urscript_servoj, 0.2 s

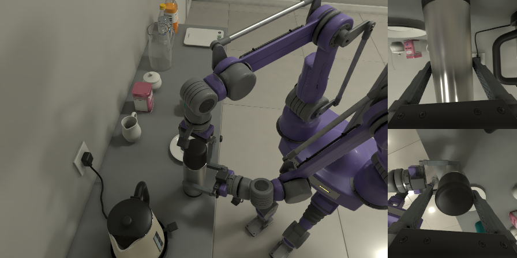R joints 7 6 90 1 83 154, 444 -229 236, -1 0 -100, 34 -94 0, 80. L joints -28 31 147 71 38 -81, 449 -239 108, 41 -88 -26, 91 42 0, 80. Torso joints 296. Camera 755 127 936, -40 -48 -78, -78 62 2
servoj([0.1142, 0.1128, 1.5645, 0.0119, 1.4517, 2.6830]) # right
rq_move(0) # right
servoj([-0.4804, 0.5380, 2.5657, 1.2322, 0.6567, -1.4166]) # left
rq_move(0) # left
set_torso([0.296])

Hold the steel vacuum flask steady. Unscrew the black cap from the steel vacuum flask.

servoj([0.1119, 0.1183, 1.5946, 0.0119, 1.4520, 2.6854]) # right
servoj([-0.4946, 0.5561, 2.5556, 1.2262, 0.6431, -1.4082]) # left
